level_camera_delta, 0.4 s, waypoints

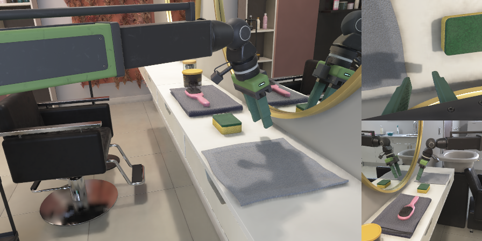R 214 304 771, 33 94 12, -33 -1 94, 43. Camera 358, -2 36 93, 100 5 0

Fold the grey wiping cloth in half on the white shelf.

R540510445494510516500
